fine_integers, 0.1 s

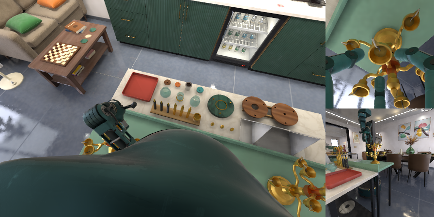R 279 297 1072, -1 5 -100, -99 -15 0, 55, tips 0 -36 153, 31 18 152, -31 18 152. Base. Camera 91 19 1719, 44 13 -89, 28 -96 0
27911,29686,107192,-23548,20245,608,5477,0,-3620,15282,3062,1768,15199,-3074,1775,15202,0,0,0

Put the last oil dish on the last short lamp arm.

29423,27367,108916,-22557,20854,1256,5437,0,-3619,15287,3011,1765,15193,-3042,1741,15195,-3,-1,3
